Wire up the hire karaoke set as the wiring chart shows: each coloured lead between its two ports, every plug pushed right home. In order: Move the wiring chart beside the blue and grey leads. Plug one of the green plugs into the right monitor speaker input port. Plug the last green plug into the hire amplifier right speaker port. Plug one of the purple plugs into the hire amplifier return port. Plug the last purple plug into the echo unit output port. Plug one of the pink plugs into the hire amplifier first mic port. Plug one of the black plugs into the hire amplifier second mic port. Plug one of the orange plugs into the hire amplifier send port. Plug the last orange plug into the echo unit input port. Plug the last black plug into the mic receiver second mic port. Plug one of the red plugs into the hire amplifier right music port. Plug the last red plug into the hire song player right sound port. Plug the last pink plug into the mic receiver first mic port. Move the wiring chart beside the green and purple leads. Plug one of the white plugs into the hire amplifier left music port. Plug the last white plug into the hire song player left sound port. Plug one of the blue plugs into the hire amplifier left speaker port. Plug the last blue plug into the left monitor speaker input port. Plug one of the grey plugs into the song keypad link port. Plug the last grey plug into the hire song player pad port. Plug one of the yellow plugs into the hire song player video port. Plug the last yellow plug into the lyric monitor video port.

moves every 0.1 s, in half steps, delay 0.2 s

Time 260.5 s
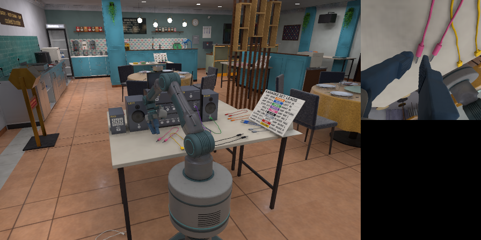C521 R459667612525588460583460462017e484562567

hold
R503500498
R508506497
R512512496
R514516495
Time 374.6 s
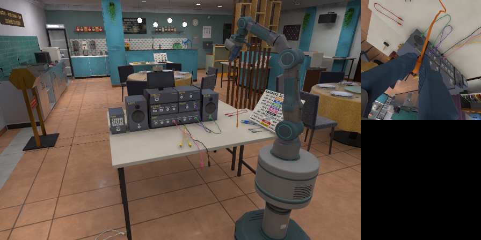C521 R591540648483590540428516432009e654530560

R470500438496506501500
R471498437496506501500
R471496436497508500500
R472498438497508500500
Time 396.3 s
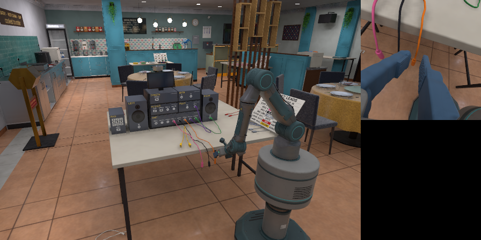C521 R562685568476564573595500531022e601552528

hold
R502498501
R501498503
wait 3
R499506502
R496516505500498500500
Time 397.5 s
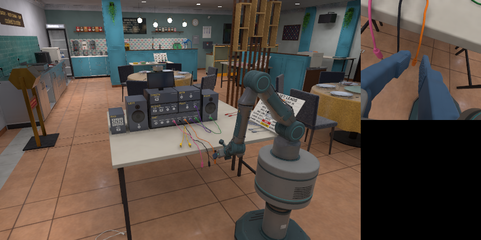C521 R561689570475564573595500532022e598555528

R494528517
R494528519
R495524521498500499500
R496520520
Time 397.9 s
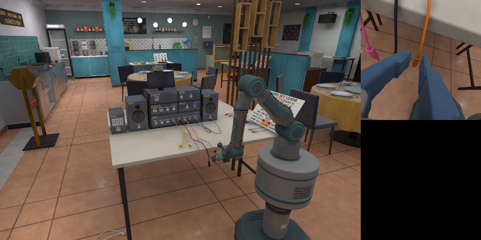C521 R560696573475564573595500532022e592560529

R497512516
R497506509500500500495
R497502503
R498500499
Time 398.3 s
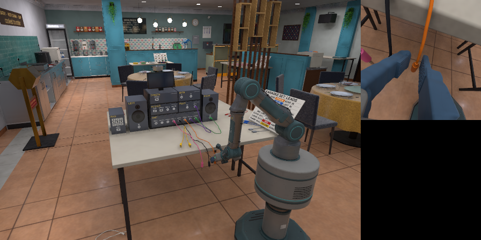C521 R559700577476565572595500532022e587564532

R499498497
R496498499
R498498499
hold
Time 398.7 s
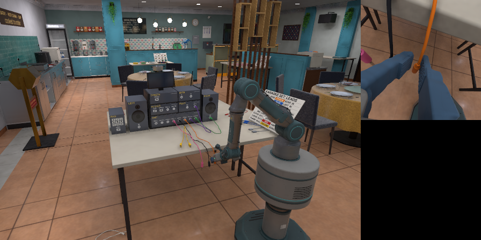C521 R558701577476565572595500532017e587565532

hold
R503496499500500500497
hold
R502498501500500500483
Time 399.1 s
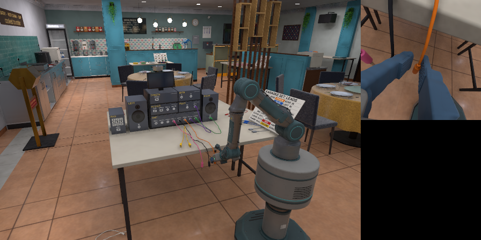C521 R557701577476565572595500532017e587565532

hold
hold
R501498498
hold
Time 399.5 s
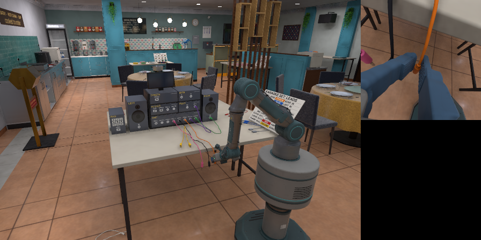C521 R558701577476565572595500532010e587565533

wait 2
R503480497
R504458493
R508436488499500502500
R508426484501502504500
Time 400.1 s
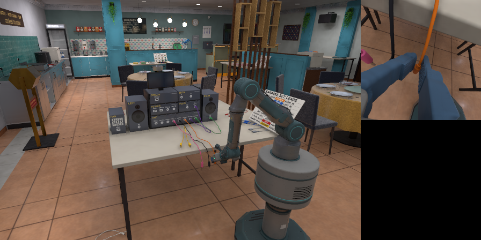C521 R557699577476565572595500532010e588564532

R509426486499508510500
R507432492496514513500
R504438495495518519500
R499440496493520523500
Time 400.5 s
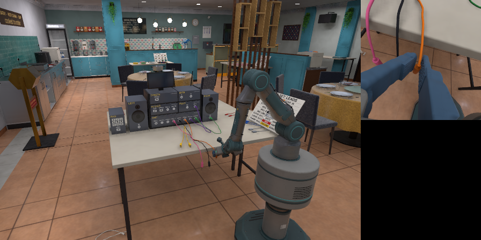C521 R559685574475565572595504530010e600552533

R499440496492522523500
R500440500492522523500
R500440502494522526500
R500440504494522526500
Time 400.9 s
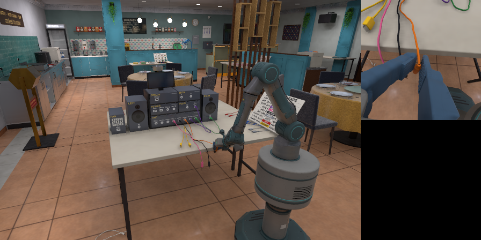C521 R559673573475565572597519516010e611544535

R499446510491522525500
R496454519491522524500
R491464527492524523500
R486472533491524522500
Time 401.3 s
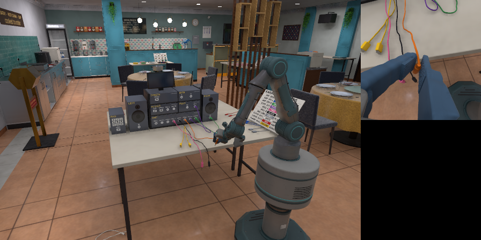C521 R559661574475565572593537498010e622538539

R486478534491522524500
R487478536492522524500
R488476535491522524500
R488474536491524523500
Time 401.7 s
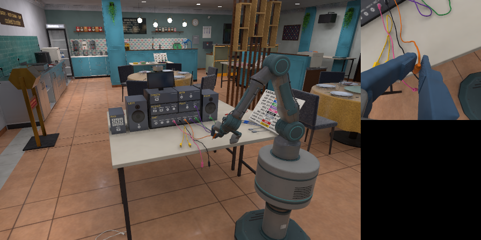C521 R556655580476566571583552480010e626536543

R488474538490524524500
R487474539492522525500
R487474536492522524500
R486474537491522523500
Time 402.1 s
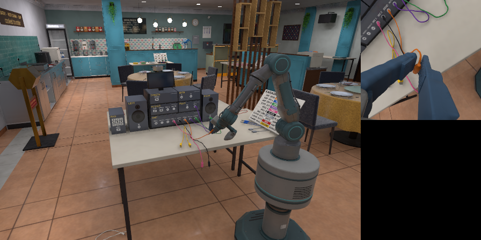C521 R553651588477567571568563463010e628535546

R483476536491524524500
R485476537491524523500
R485474536492522524500
R485474539491522523500
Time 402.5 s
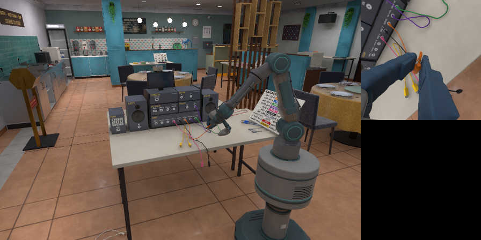C521 R549646596478568570549570448010e630534549

R485472538491522525500
R484472539490522525500
R486474540490524524500
R486476540491524524500
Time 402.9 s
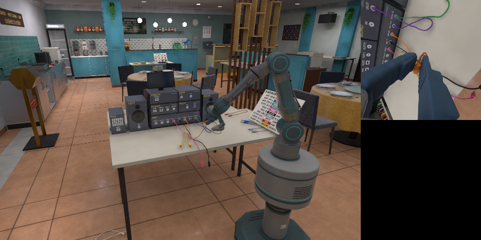C521 R546641605478569569527572436010e631534552

R486480538493522523500
R489482536492522523500
R487488536491524522500
R486492536492526523500
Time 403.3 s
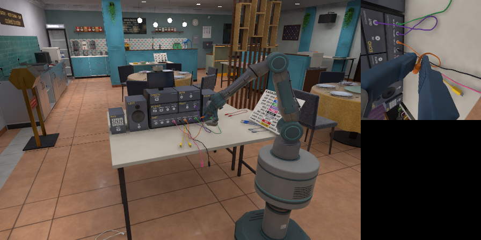C521 R542637613477570567503570428010e631534555

R486496536493526521500
R488496537492524521500
R488494535491524523500
R486494533491524523500
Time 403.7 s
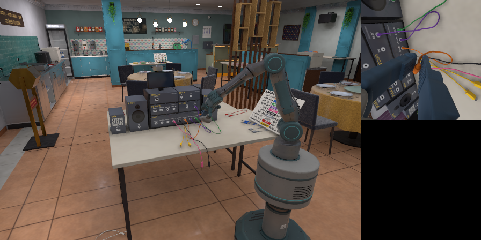C521 R539636621479571567479563426010e628535558

R486496534492524522500
R486498535493524520500
R486500536492526521500
R486496537491526522500
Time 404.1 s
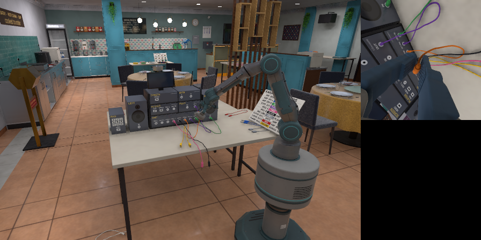C521 R536635629479572566456553427010e625537561

R487498538491524523500
R487496538492524521500
R487498533492524523500
R484498532493524521500
